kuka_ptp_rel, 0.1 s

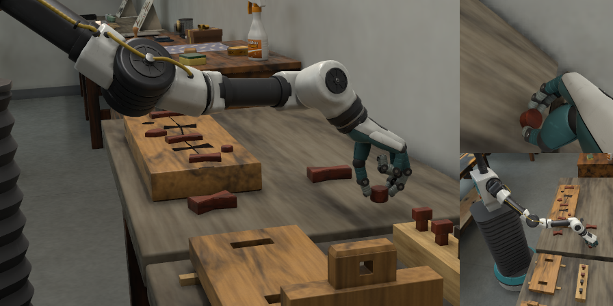R joints 26 44 50 22 -50 28, 460 -687 47, 0 -1 -100, 67 -74 0, 25, tips 16 24 124, 24 64 126, 6 64 126, -10 40 60, -21 39 54. Torso joints 375. Base. Camera -753 -1164 443, 81 53 -24, 54 -84 -5

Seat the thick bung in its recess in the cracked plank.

PTP_REL {A1 -2.14, A2 1.39, A3 5.89, A4 1.01, A5 -3.36, A6 1.71}
GRIP(10.7)
